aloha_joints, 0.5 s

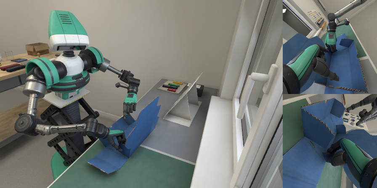R joints 41 43 -31 91 78 -61 -83, 592 -198 40, 53 1 -85, -1 100 0, 0, tips 14 39 124, 23 52 125, 7 50 124, -10 42 56, -22 41 51. L joints 61 33 -54 101 77 -54 -19, 521 -34 132, 12 -29 -95, -33 89 -31, 69, tips 15 11 123, 15 -104 124, 6 -44 74, -10 -41 66, -21 -39 59. Torso joints 227. Base. Camera 1005 -782 710, -42 80 -44, 88 48 3
[1.067, 0.572, -0.937, 1.756, 1.342, -0.951, -0.335, 0.72, 0.015, 0.011, 0.123, 0.015, -0.104, 0.124, 0.006, -0.044, 0.074, -0.010, -0.041, 0.066, -0.021, -0.039, 0.059, 0.720, 0.749, -0.532, 1.586, 1.368, -1.068, -1.454, 0.00, 0.014, 0.039, 0.124, 0.023, 0.052, 0.125, 0.007, 0.050, 0.124, -0.010, 0.042, 0.056, -0.022, 0.041, 0.051, 0.227, 0.000, 0.000, 0.000]

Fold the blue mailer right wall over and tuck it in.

[1.068, 0.569, -0.938, 1.749, 1.344, -0.951, -0.339, 0.44, 0.078, -0.068, 0.097, 0.024, -0.140, 0.101, 0.003, -0.113, 0.125, -0.015, -0.078, 0.118, -0.027, -0.054, 0.096, 0.722, 0.740, -0.539, 1.564, 1.367, -1.070, -1.462, 0.00, 0.021, 0.062, 0.114, 0.021, 0.043, 0.121, 0.005, 0.039, 0.118, -0.010, 0.042, 0.056, -0.021, 0.040, 0.052, 0.226, 0.000, 0.000, 0.000]
